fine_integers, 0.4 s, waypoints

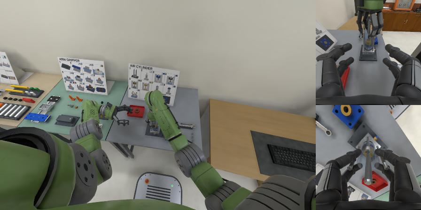R 459 82 131, 0 0 -100, -71 71 0, 27, tips 19 -21 146, 18 22 146, -18 22 146, -18 -22 146. L 461 259 160, 0 -97 -26, -100 0 0, 72, tips 18 44 147, 18 -44 147, -18 -43 147, -18 44 146. Base. Camera 106 13 826, 58 8 -81, 14 -99 0
45858,8213,13071,-12034,28993,28,2725,1910,-2147,14554,1842,2178,14551,-1842,2204,14552,-1842,-2247,14561,46120,25868,15960,13970,-13973,10751,7223,1842,4401,14658,1842,-4421,14673,-1842,-4340,14689,-1842,4434,14637,0,0,0

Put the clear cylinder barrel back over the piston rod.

45803,8172,12708,-12035,28990,37,1236,1759,322,13491,2142,-1416,12754,-1542,-1479,12568,-1542,1458,12658,46101,25869,15969,13971,-13974,10751,7192,1842,4387,14658,1842,-4432,14673,-1842,-4372,14690,-1842,4394,14716,-1,5,2
